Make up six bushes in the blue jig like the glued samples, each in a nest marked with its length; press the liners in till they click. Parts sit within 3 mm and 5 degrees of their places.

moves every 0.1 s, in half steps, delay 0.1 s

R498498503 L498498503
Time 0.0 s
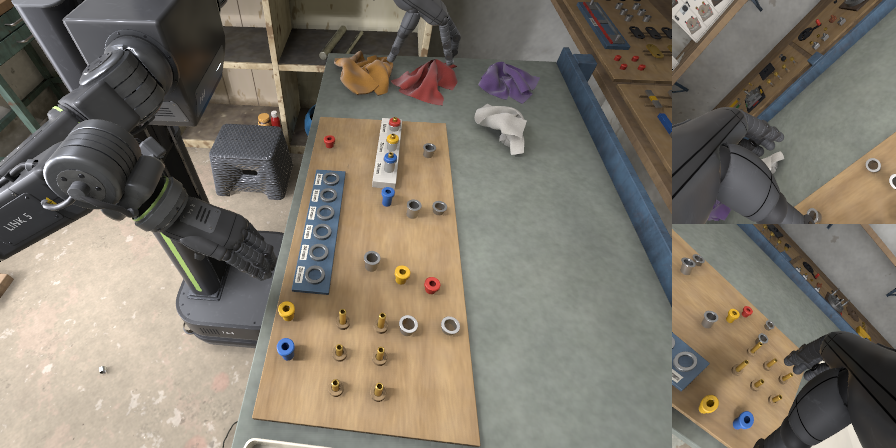C551 R463607323500600500600500491081t513490603i518589604m503589605r489590602l476588586e374597325 L535582409500600500400500509081t513510603i518411604m503410605r489410602l476412586e486546484

B499497500
B497489499
B494477498
B490466497
B487458496
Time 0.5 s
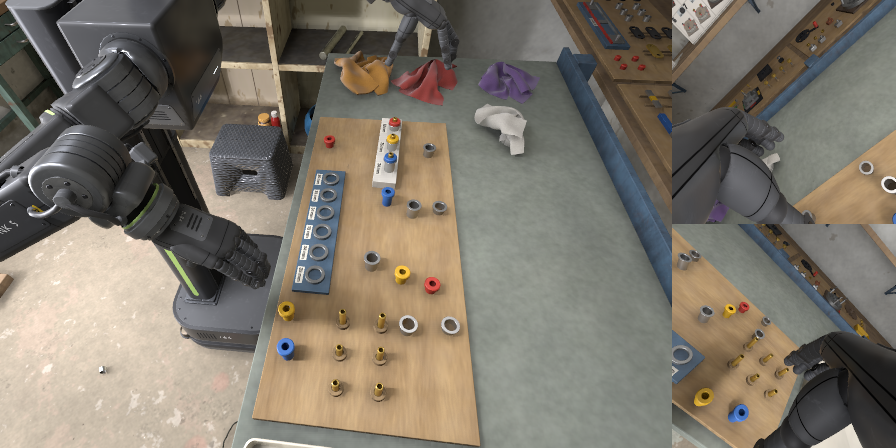C551 R461606318500600500600500491081t513490603i518589604m503589605r489590602l476588586e372597320 L533582404500600500400500509081t513510603i518411604m503410605r489410602l476412586e484546478

B486452496
B485448496
R501498503 B485447496
B485449495
B486453496
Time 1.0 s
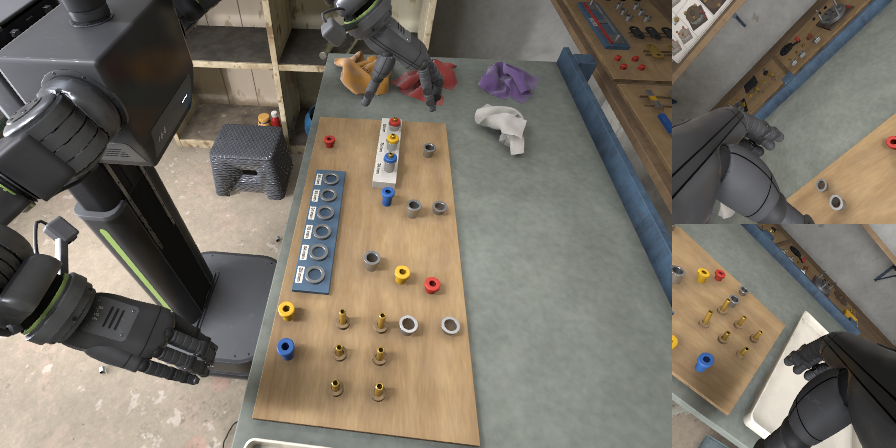C551 R448607289500600500599500489081t513490603i518589604m503589605r489590602l476588586e360597295 L521582373500600500401500511081t513510603i518411604m503410605r489410602l476412586e475546452

B488459496
B491468497
B494479498
B497490499
hold
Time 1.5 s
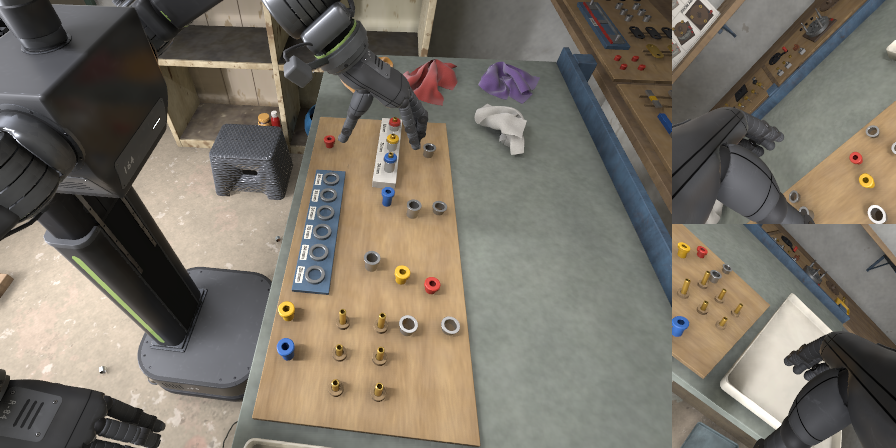C551 R439607271500600501599500488081t513490603i518589604m503589605r489590602l476588586e351596276 L513582355500600501401500512081t513510603i518411604m503410605r489410602l476412586e468546433

hold
hold
hold
hold
hold
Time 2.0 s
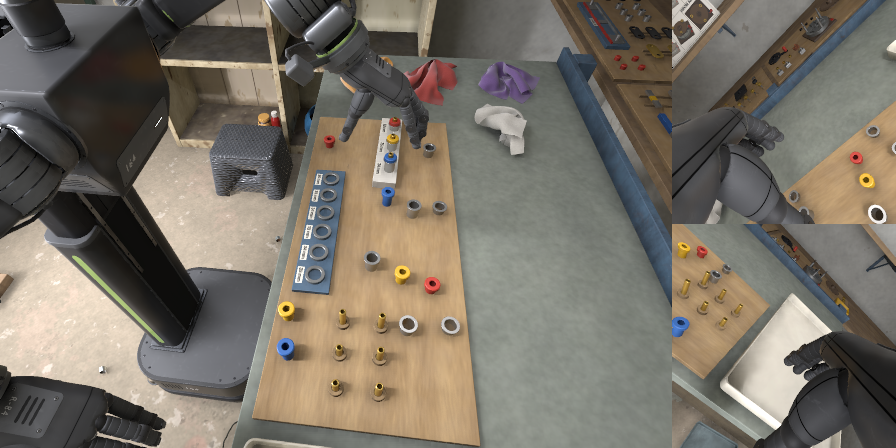C551 R439606272500600500599500488081t513490603i518589604m503589605r489590602l476588586e350597276 L513582355500600500401500512081t513510603i518411604m503410605r489410602l476412586e467546431

hold
hold
hold
hold
hold
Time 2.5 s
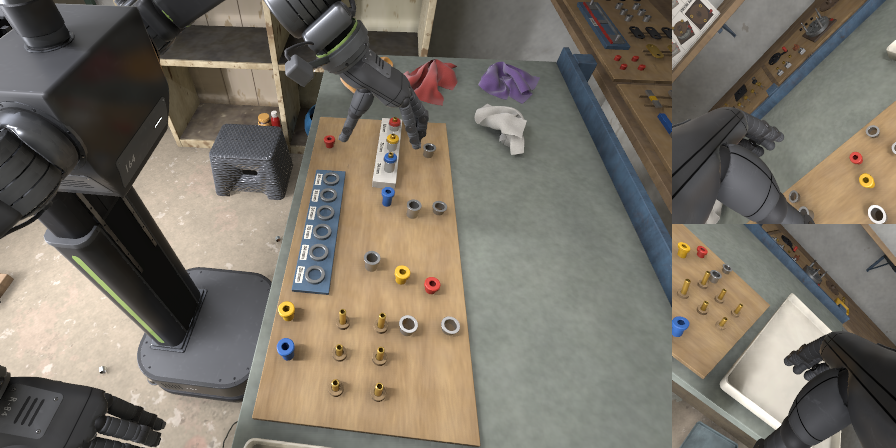C551 R439606272500600500599500488081t513490603i518589604m503589605r489590602l476588586e350597276 L514582355500600500401500512081t513510603i518411604m503410605r489410602l476412586e467546431

hold
Lr500504501
Li501500500m501500500r500524499l501513505
Li502500500r501551481l504539502
Lm502500500r502550460l506553481
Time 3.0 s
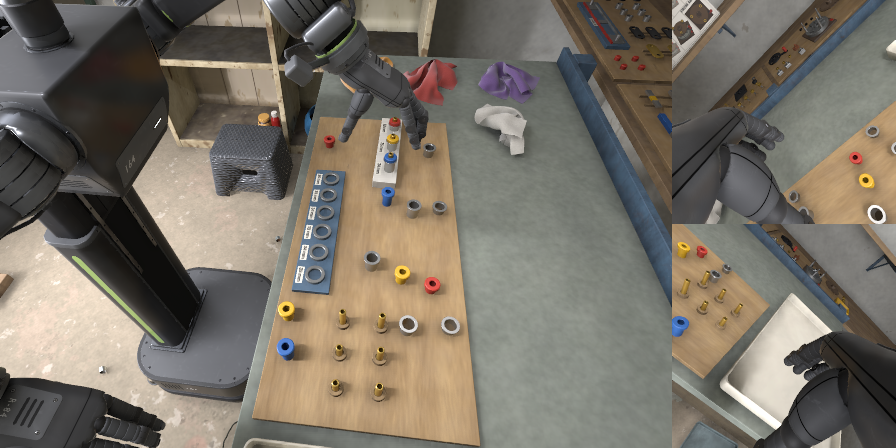C551 R439606272500600500599500488081t513490603i518589604m503589605r489590602l476588586e350597276 L513582355500600500401500512081t513510603i518411604m504410605r489426603l477420589e467546431

Lr503529456l505540461
Ll503517465
hold
hold
Lr500500499l501500498
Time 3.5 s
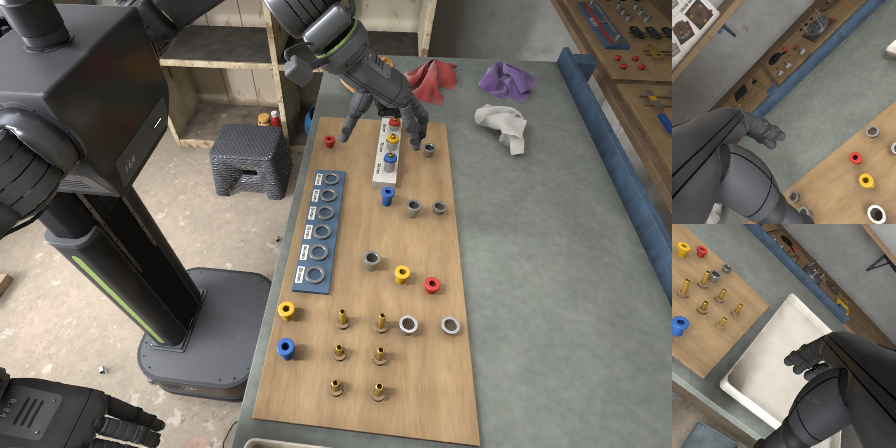C551 R439606272500600500599500488081t513490603i518589604m503589605r489590602l476588586e350597276 L513582355500600500401500512081t513511603i520411604m505410605r492466556l482468552e467546431

Rr500496501
Ri501500500m501500500r500476499l501487505
Ri502500500r501449481l504461502 Ll500500499
Rm502500500r502450459l506447481
Rr503471456l505460461
Rl503483465 Ll500499499
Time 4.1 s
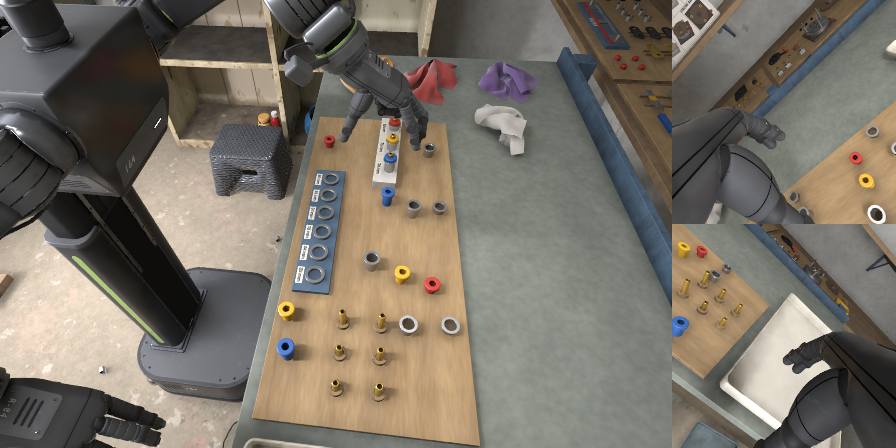C551 R439606272500600500599500488081t513490603i520589604m505589605r491535574l481539580e350597276 L513582355500600500401500512081t513511603i520411604m505410605r492466556l482468551e467546431

hold
hold
Rr500500499l501500498
R501500503
R503504502504500498500
R506510502507500497500l500500499e506516499
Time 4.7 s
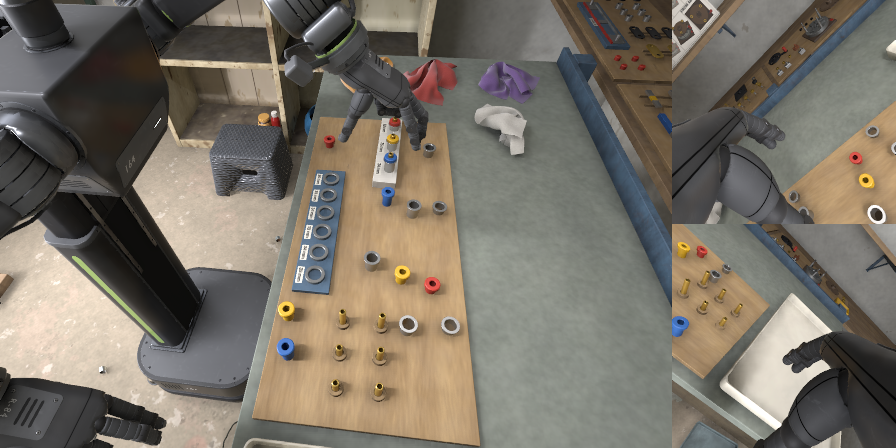C551 R439607272500600500599500488081t513489603i520589604m505589605r491534556l482532552e350597276 L513582355500600500401500512081t513511603i520411604m505410605r492466556l482467550e467546431

R511518502512498496500e507526500
R515524503516498494500e514534500
R521530504519498493500l500501499e516538501
R529534507523496491500e523546501
R537540513524496489500e528548502
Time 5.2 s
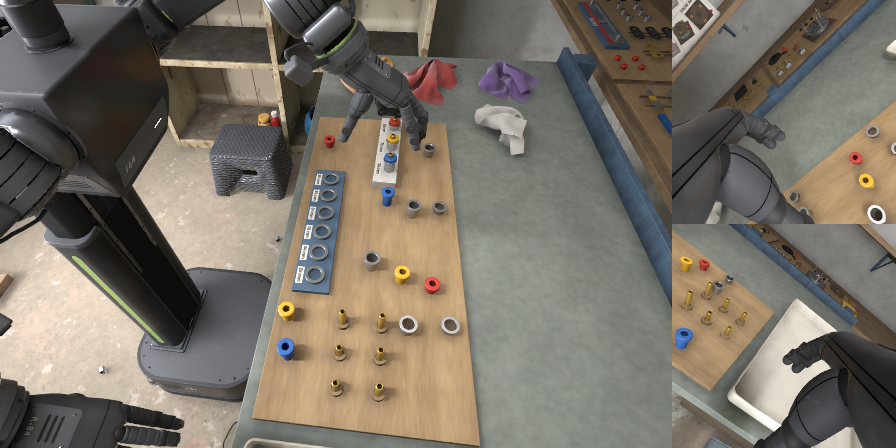C551 R443612272504599511599498489081t513489603i520589604m505589605r491534556l482533550e352602276 L513582355500600500401500512081t513511603i520411604m505410605r492466556l482467550e467546431

R546546518527494489500e535554502
R556550525529492488500e542558502
R564552533530488487500e551560503
R574552544530486487500e560560504
R583550555530484487500e572560504
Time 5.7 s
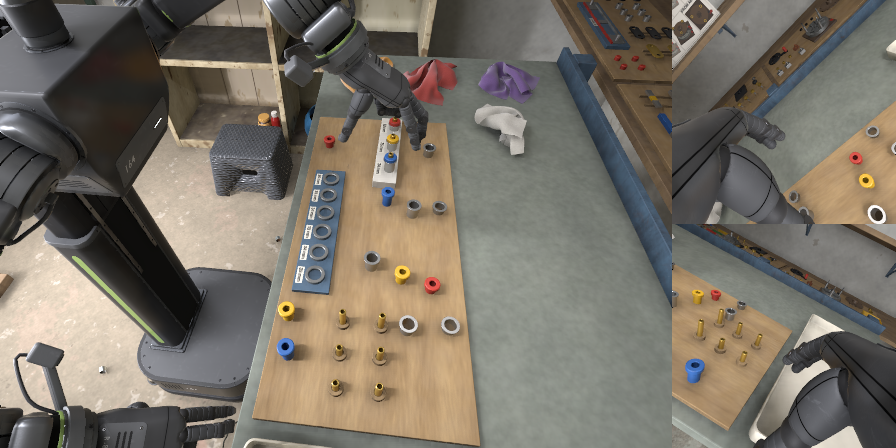C551 R455623277510594533599491495081t513489603i520589604m505589605r491534556l482533550e360614276 L513582355500600500401500512081t513511603i520411604m505410605r492466556l482467550e467546431

R592548568529482488500e580556505
R598544580529480488500e589552506
R602540592527476489500e598544507
R606532601521474490500e604536509
R606526611516474491500e612524509
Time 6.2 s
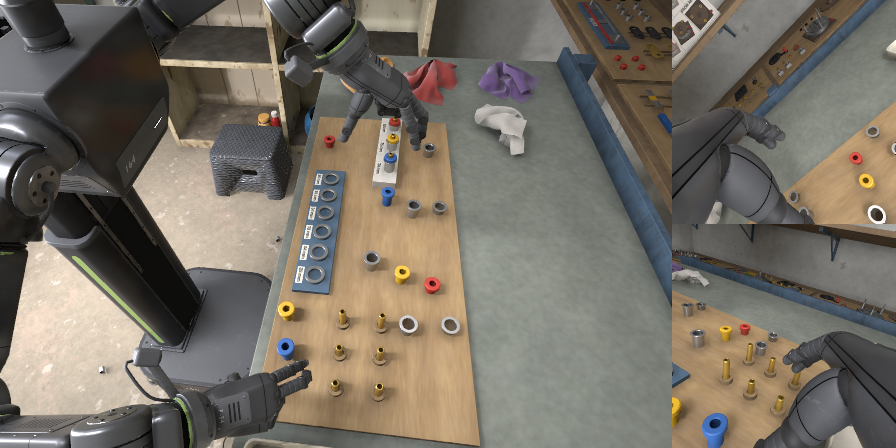C551 R477633294509583555598484508081t513489603i520589604m505589605r491534556l482533550e378625277 L513582355500600500401500512081t513511603i520411604m505410605r492466556l482467550e467546431

R603520616511472491500e613510510
R596516619506472492500e613498510
R590512617498472492500e613486510
R582508612493474493500e610474511
R575508600486476493500e604460509
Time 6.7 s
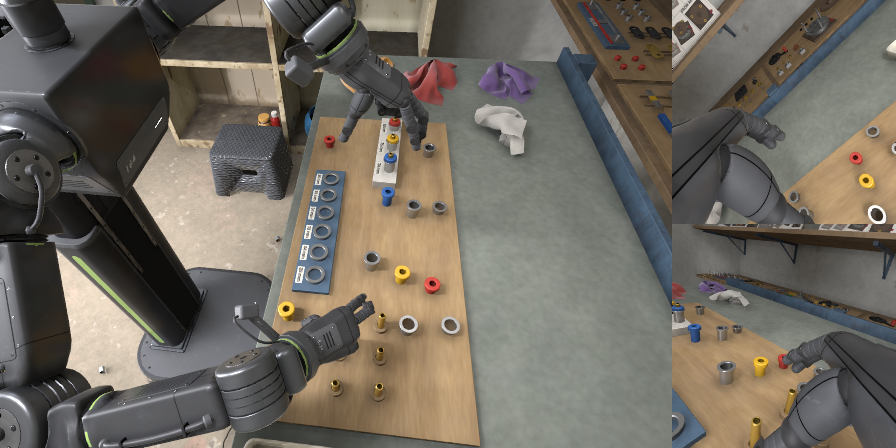C551 R499638319500580560593479529081t513489603i520589604m505589605r491534556l482533550e403627278 L514582355500600500401500512081t513511603i520411604m505410605r492466556l482467550e467545431

R567508587480478494500e597450509
R561508571476480493500e590440509
R556506554471484493500e581434508
R552506534469486492500e569430508
R547504517468490491500e562428508
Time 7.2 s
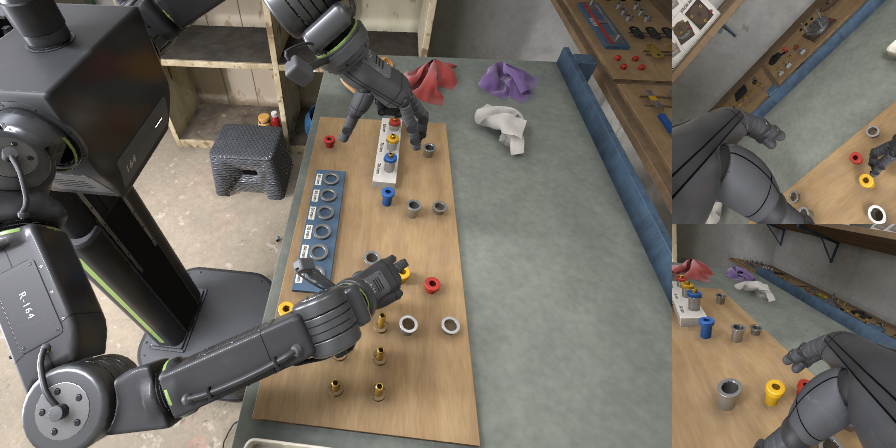C551 R513640335494589546586482547081t513489603i520589604m505589605r491534556l482533550e425616280 L514582355500600500401500512081t513511603i520411604m505410605r492466556l482467550e467545431

R544500498467492492500e552426508
R542498484465496491500e543428507
R538494472466498490500e534432506
R533490464468500491500e527436506
R531486461472502491500e524438507
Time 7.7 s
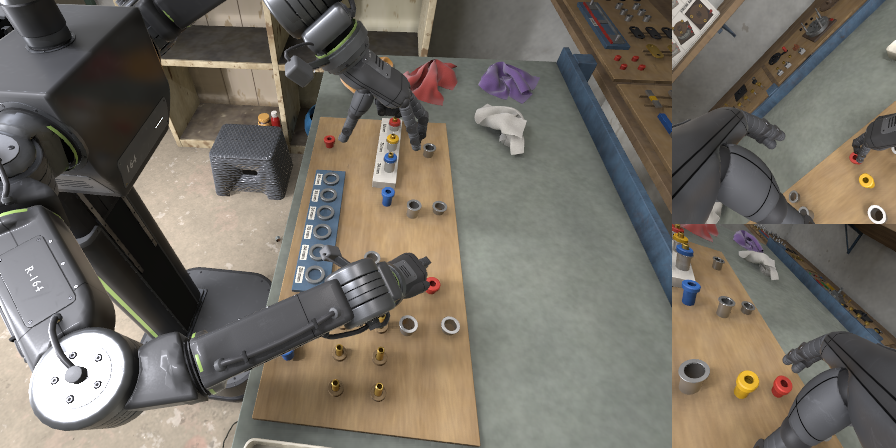C551 R523641332498598522583489555081t513489603i520589604m505589605r491534556l482533550e436600282 L514582355500600500401500512081t513511603i520411604m505410605r492466556l482467550e467546431

R527486460476502493500e517448507
R520486463478504493500e516458506
R515486467482504495500e511464505
R509488475486502496500e505476503
R507490486e508482506
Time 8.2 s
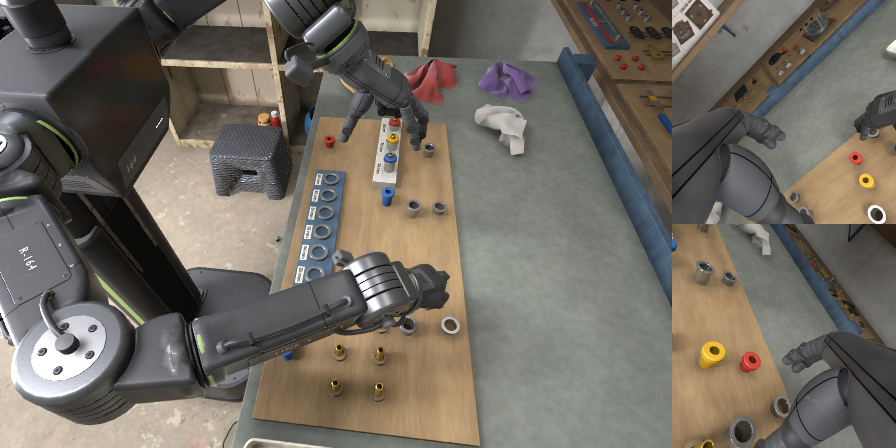C551 R529639323503600505584495554081t513489603i520589604m505589605r491534556l482533550e439589282 L514582355500600500401500512081t513511603i520411604m505410605r492466556l482467550e467546431

R502494494494500498500e508492506
hold
hold
hold
hold
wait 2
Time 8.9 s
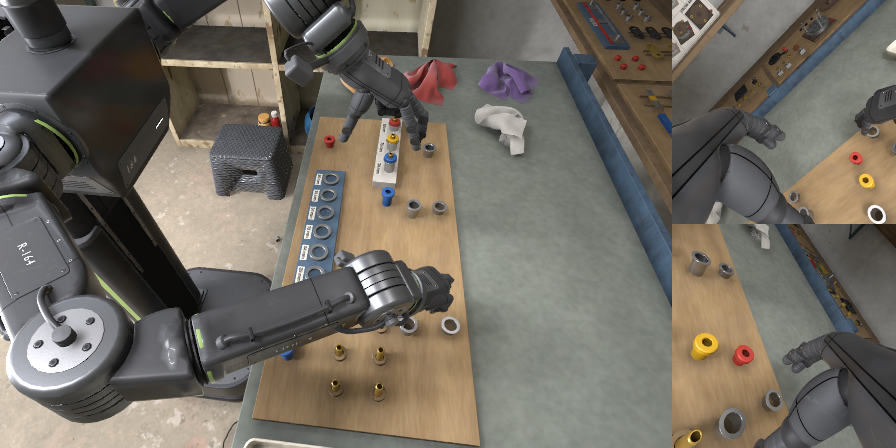C551 R530638321504600502584496555081t513489603i520589604m505589605r491534556l482533550e439586282 L513582355500600500401500512081t513511603i520411604m505410605r492466556l482467550e467546431

R495496504
hold
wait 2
R498502503t500501500i500496501m500498500 L505512511500504500500t500498500i500504501m500502500e503500507
R499508504t500507501i500490501m500493500 L514528519500506500500t500493501i500510501m500507500e509508518
R499520504t500511501i500486501m500488500 L531554533498512499500t500488501i500514501m500512500e520522535
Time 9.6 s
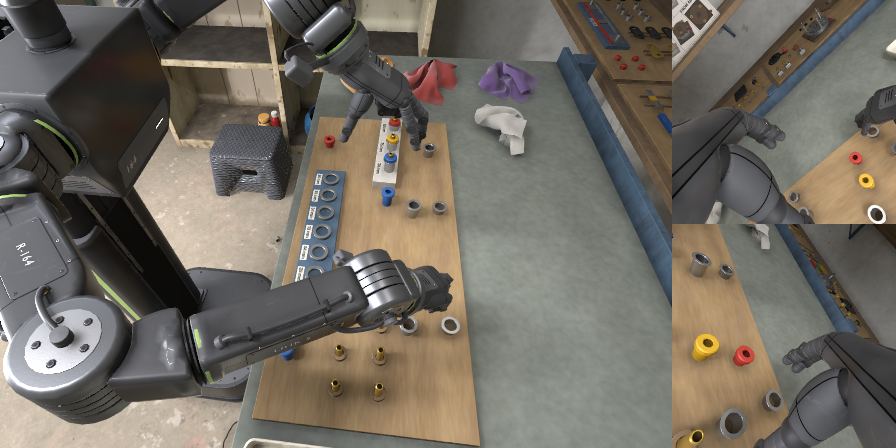C551 R529638321504600502584496555081t513490603i520588605m505589605r491534556l482533550e439586282 L514583356500600500401500513081t513510603i520412605m505411605r492466556l482467550e467546432

R499532504t500515501i500488500m500488500 L543574543498516499500t500485501i500512500m500512500
R498544503t500513500i500490500m500488500 L552590551498518499500t500487500i500510500m500512500
R498548503t500505500i500496500m500495500 L553596554499518497500t500495500i500504500m500505500
R498548503t500505500i500496500m500495500 L554598553499518497500t500495500i500504500m500505500
R498544503t500504500i500499500m500499500 L554598553499518497500i500501500m500501500e522560543
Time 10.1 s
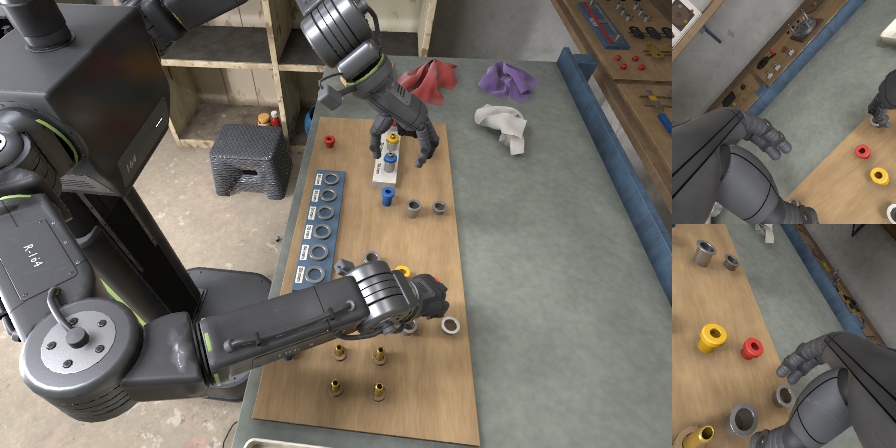C551 R529645321503600502584496555052t513507604i520571606m505573605r491534556l482533550e440589283 L523599364501600500403501524052t513493604i520429606m505427605r492466556l482467550e473554442

R498536503t500509500i500498500m500497500r500500499l500500499 L553600554498518499500t500492500i500503500m500503500r500500499l500500499e520560539
R499528502501502498500t500501500i501500500m500499500l501500500 L555600555498518499500t500499500i501500500m500501500l501500500
R498520503t500504500i500496500m500496500 L555600555498520499500t500495500i500503500m500504500l500500499
R496512502t500497500i500500499m500498500l500500501 L555600555499520497500t500503500i500499500m500502500r500500501l500500501
R496506502500500500500i500501500m500499500 L556598554499518497500t500502500m500501500
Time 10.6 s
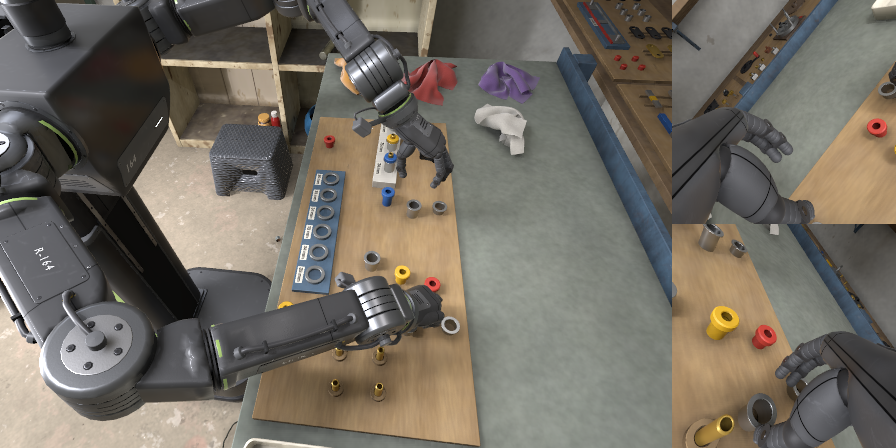C551 R530653322504600503584495554045t513512605i520569606m505570605r491534555l482533550e440593284 L536621375501600499407501538045t513488605i520432606m505430605r492466555l482467550e477567451

Ri500502500 L556598554498518496500i500499500e507568512
L556596554498518496500
Rr500500501 L554594553498518496500
R499496502 L550586548499518497500
L541576539499516497500
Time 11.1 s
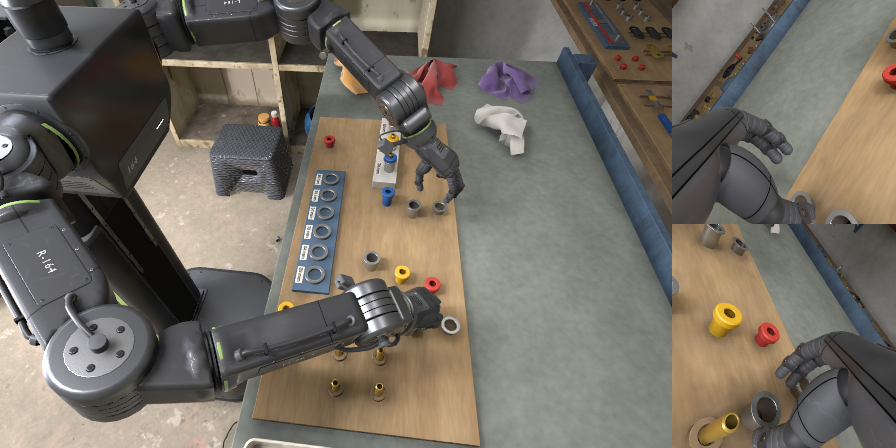C551 R529654322504600503584495554047t513510605i520569605m505569605r491534555l482533550e440594284 L549643386502600498414503551046t513490605i520431606m505431605r492466556l482467550e478582454

L527558528499514497500
L515538517
L503520509
L499506504
hold
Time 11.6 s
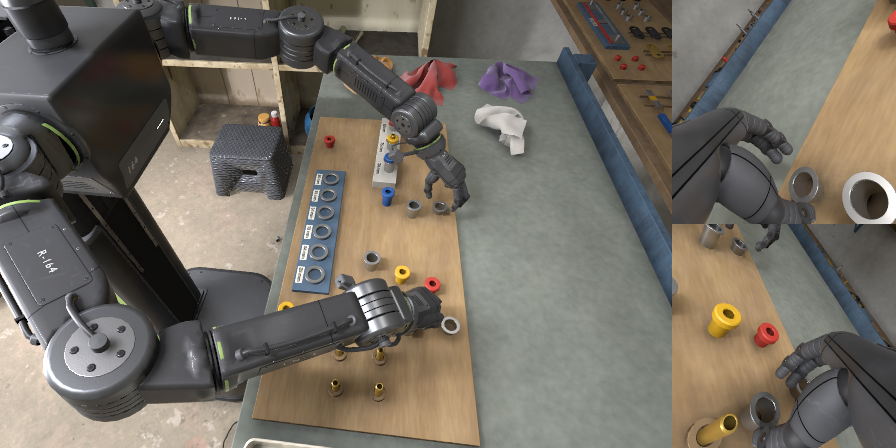C551 R530654322504600503584495554047t513510605i520569605m505569605r491534556l482533551e440594284 L555656392503600498419504558046t513490605i520431606m505431605r492466556l482467550e478593452

hold
hold
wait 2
L493496503
hold
hold
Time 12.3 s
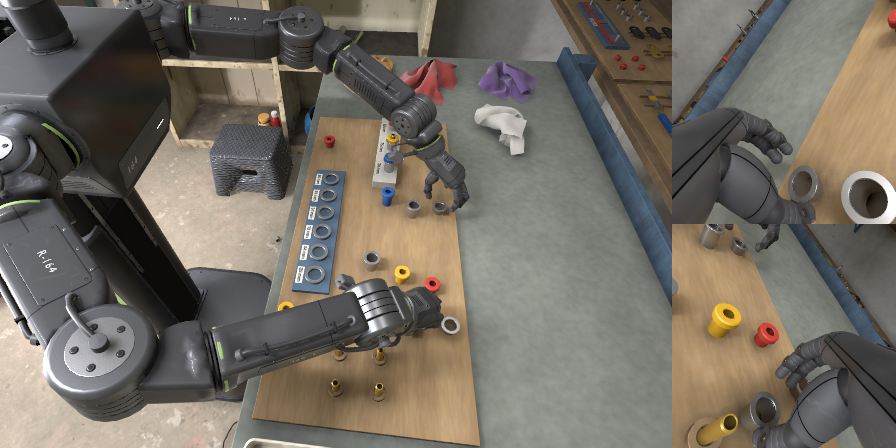C551 R530654322504600503584495554047t513510605i520569605m505569605r491534556l482533551e440594284 L555656392503600498419504558046t513490605i520431606m505431605r492466556l482467550e478594452

hold
hold
R497508501t500501500m500499500 L499508502t500499500m500501500
R497520498t500505500i500497500m500497500r500500499l501500499 L499518502t500495500i500502500m500503500r500500499l500500499
R497528498t500502500i500498500m500498500 L499526502t500498500m500502500
R497526498t500503500 L497526501t500497500
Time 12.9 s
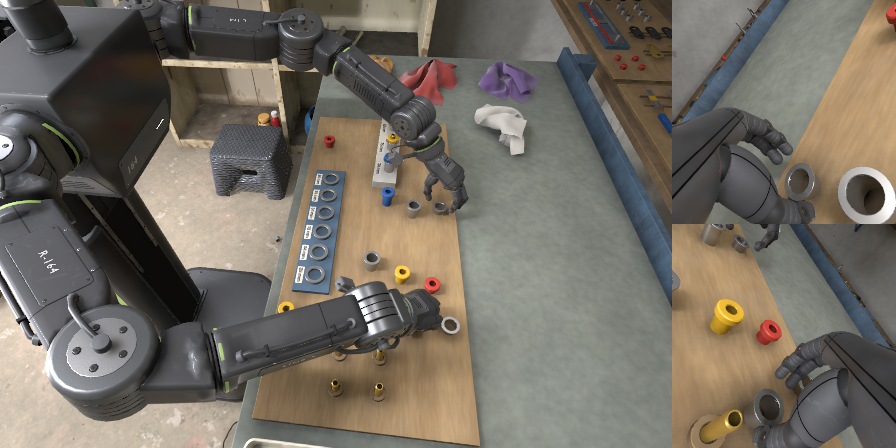C551 R530656321504600503584495554045t513511605i520569605m505568605r491534556l482533550e440595284 L555657392503600498419504558044t513489605i520431606m505432605r492466556l482467550e478594452

R497520501t500508499i500496500m500496499r500500499l500500499 L496522502t500492499i500505499m500504499r500500499l501500499
R498512503t500502500i500499500m500499500r500500501l500500501 L496512502t500498500i500501500m500501500r500500501l501500500
R498504503t500499500i500499500r500500501l500500501 L496504502t500502500i500501500r500500501
Lt500504500l500500501
hold
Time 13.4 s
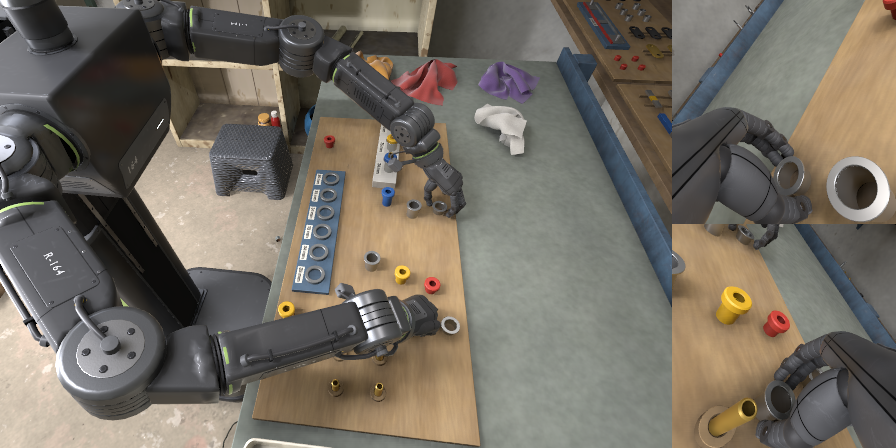C551 R530660321504600503584495554038t513515604i520566605m505565605r492534556l482533550e440597285 L555662392503600498419504558038t513485605i520435605m505435605r492466556l482467550e478597451

hold
R497498501500502500500t500503500i500497500m500497500 L497500501500504500500t500497500i500503500m500503500
R497498501500504500500t500505500i500495500m500495500 L496500502500506500500t500495500i500505500m500505500
R497498501500506500500i500495500m500495500 L496500502500506500500i500505500m500505500
R498498503500506500500t500504500i500495500m500495500e502492504 L496498502500506500500t500496500i500505500m500505500
R496498502500506500500t500504500i500495500m500495500 L496498502500506500500t500496500i500505500m500505500
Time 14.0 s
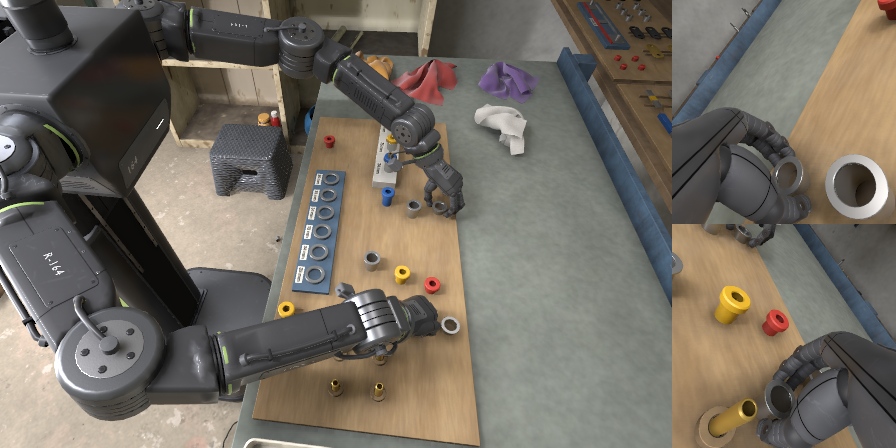C551 R529660321504600503585495552031t513517604i520561605m505561605r492534556l482533550e440597285 L555662392503600498420504560031t513483604i520439605m505439605r492466556l482467550e478598450

R496498502500506500500t500504500i500495500m500495500 L496498502498506499500t500496500i500505500m500505500
R496498502500508500500t500504500i500495500m500495500 L496498502498506499500t500496500i500505500m500505500
R499496502t500504500i500495500m500495500 L496494502500506500500t500496500i500505500m500505500
R499484502500506500500t500499500i500499500m500495500 L494480501t500501500i500500499m500505500
R496464502500506500500t500504499i500498499m500499499l500500499 L489460502t500496499i500502499m500501499r500500499
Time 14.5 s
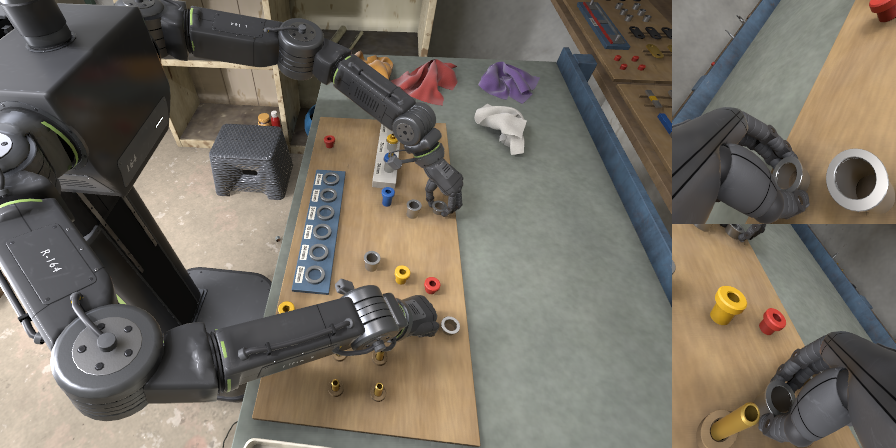C551 R529660321504600503588495548021t513521605i520555606m505555606r492534556l482533550e440595284 L555662392503600497423504564022t513479605i520445606m505445606r492466556l482467550e477599450

R488434507500508500500t501510497i499496498m500497498r500500498l500500498 L464436507500498500500t501490498i499504499m500503498r500500498l500500498e503448550
R477410516498510499500t501516496i499494498m500496497 L432424512t501485496i499507498m500504497r500500497e494426582
R456412531498510499500m500494497r500500497l501500498 L397440521500496500500m500506497l501500498
R434432542500510500500i499493499l501500498 L375464523i499508498r500500498l501500498
R414472553500510500500t501512497i499493498r500500498 L364486525499496502500r500500498
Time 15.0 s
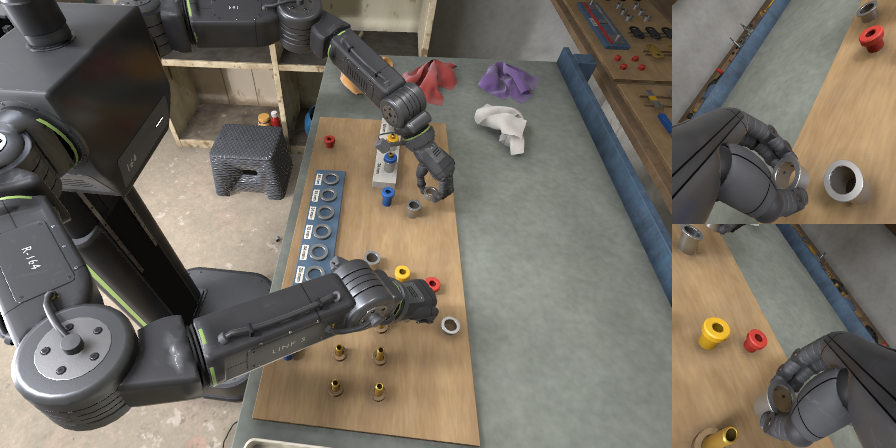C551 R526647323505600502590495543019t513523604i520555605m505554605r492533554l482533548e437588281 L546650394504600498423504564019t513477604i520446605m506446605r492466553l482467548e477587463

R404502561499510502500r500500498l500500498 L362496524499496502500t501487497m499506498r500500498l500500498e469482583
R399522565501510503500r500500498l500500498 L363500522r500500498l500500498e467492574
R396528566502510501500e486512493 L363500522501496503500e468498563
R398532564502510501500r500500498l500501498e486520493 L361504521r500500498l500499498e467504560
R401530562502510501500 L364506520501496503500e471510551
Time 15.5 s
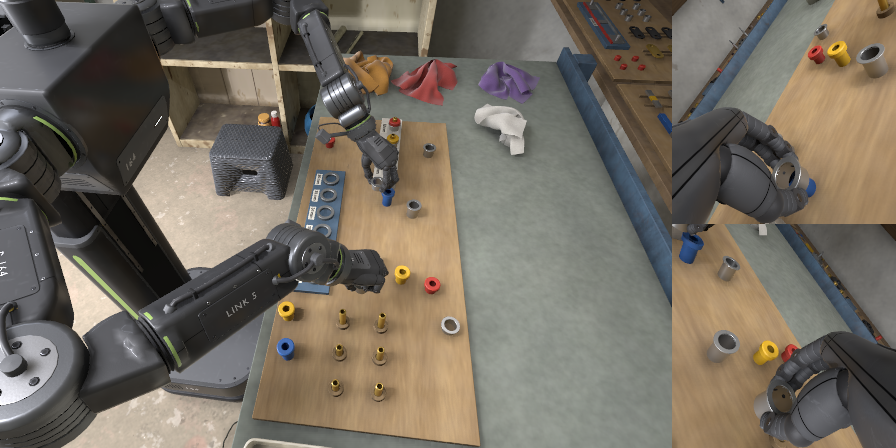C551 R506646336505600501594495535019t513523604i520554605m506554605r492533551l482533546e430587276 L517648399505600497421505561019t513477604i520446605m505446605r492466551l482467545e470583482

R411530558502510501500 L380520519
R424528550500510500500m499494498r500501498l500501499 L401534516501496503500r500499498l500499499
R447526537 L435540512
R466522523499504502500 L465536506
L487524501
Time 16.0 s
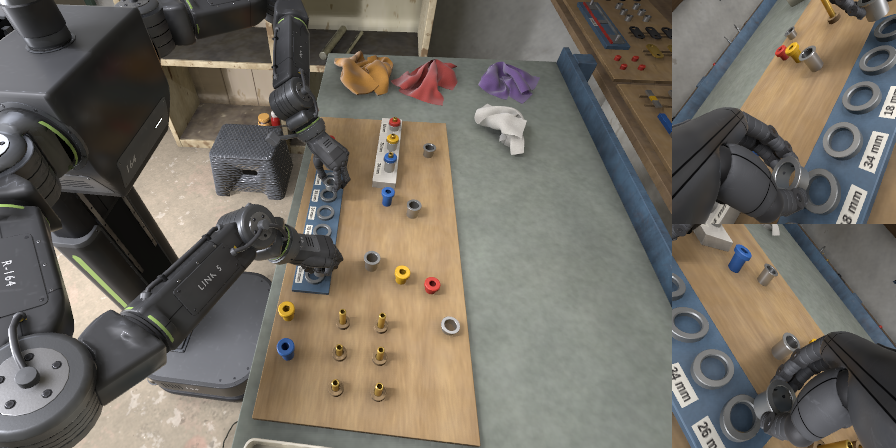C551 R488652348505600501596495528019t513523604i520554605m505554605r492534548l482535544e429593275 L493653403504600498419504559019t513477604i520446605m505446605r492466548l482465544e465588490

hold
R497500501502500501500r500501499l500500499 L497502501r500499499l500500499
hold
hold
hold
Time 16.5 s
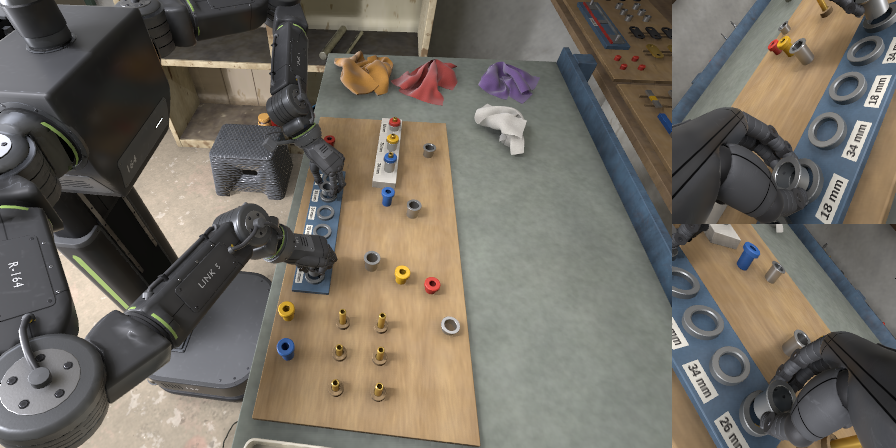C551 R486654349504600501596496527019t513523604i520554605m505554605r492535547l482535543e429594276 L492656403503600498419504559019t513477604i520446605m505446605r492465547l482465543e464590490

hold
L500500500
R498500499
L500500500
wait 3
R498500499497500498500 L498500499
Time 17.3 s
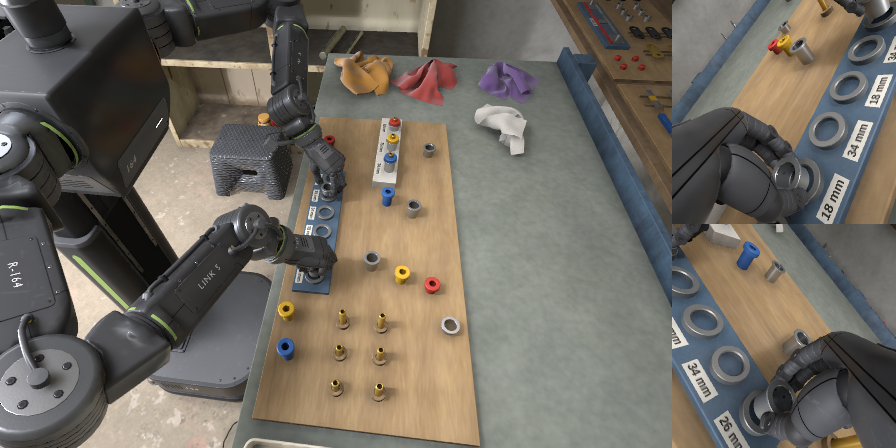C551 R487655349504600502596496527019t513523604i520554605m505554605r492535547l482535543e429594276 L492657403503600498419504559019t513477604i520446605m505446605r492465547l482465542e464590490

R496502499494500494500 L499500494506500502500
R494506501493500493500 L499504494509500501500
R496508502 L499506494i499508498m500505499r499499500
R497510501 L498508499
R497510501
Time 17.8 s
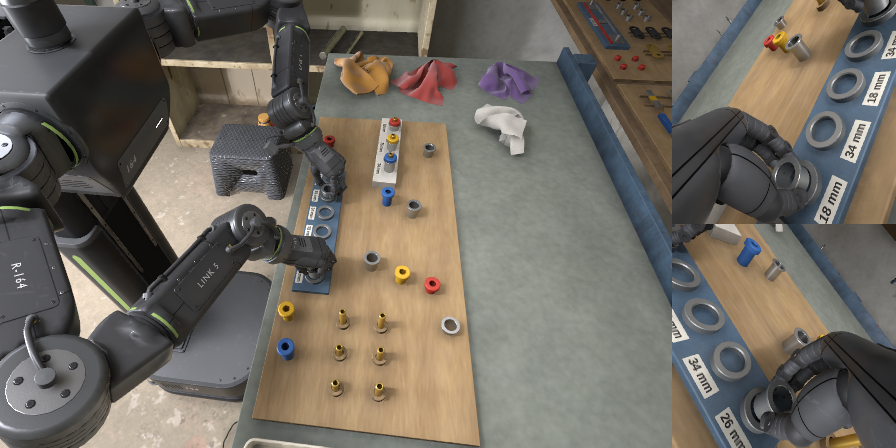C551 R486656348507600498596494527019t513523604i520554605m505554605r492535547l482535543e429595276 L492658402503600502419501559019t513477604i520446605m505446605r492464547l482465542e466590487

R496508502
R498508503
R499506502
hold
hold
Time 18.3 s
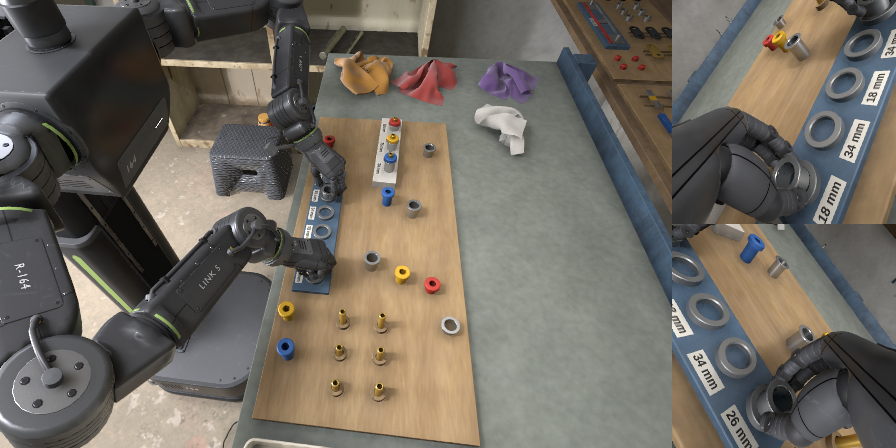C551 R486658349507600498596494527019t513523604i520554605m505554605r492535547l482535543e429596276 L492658402503600502419501559019t513477604i521446605m505446606r491464547l481465542e466590487

hold
R499498502500498500500t500507498i499497499m500497499 L499500502500502500500t500494499i499504499m500503499
R497498501500496500500t500499500i500499500m500499500 L499500502500506500500t499500500i500501500m500501500
R497498501500494500500i500501500m500501500 Lt500501500i500499500m500499500
R497498501500494500500t500499500i500502500m500502500 L497500501500506500500t500501500i500498500m500498500
R497498501500494500500t500499500i500502500m500503500 L497500501500506500500t501501500i500497500m500497500
